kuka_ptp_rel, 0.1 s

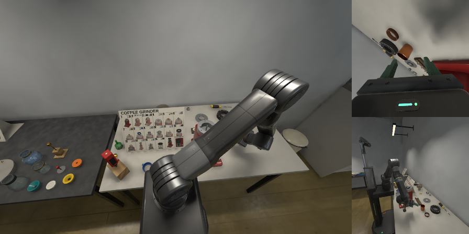R joints 68 62 77 65 52 8, 387 -455 102, 72 13 -68, -61 59 -53, 72. Torso joints 535. Base. Camera -90 -10 816, 69 -6 -72, -8 -100 0

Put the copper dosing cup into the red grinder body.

PTP_REL {A1 -0.02, A2 0.49, A3 0.05, A4 1.71, A5 0.08, A6 2.18}
